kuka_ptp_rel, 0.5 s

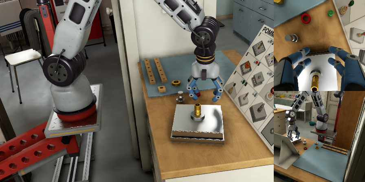R joints 18 26 111 15 43 -6, 782 -115 85, 6 16 -98, 92 -39 -1, 50, tips 19 -33 146, 18 33 146, -18 33 147, -18 -32 146. Torso joints 403. Base. Camera 519 -952 600, 2 87 -48, 99 -8 -11

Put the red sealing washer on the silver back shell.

PTP_REL {A1 -6.14, A2 3.46, A3 3.15, A4 22.67, A5 0.97, A6 -23.55}
GRIP(49.9)
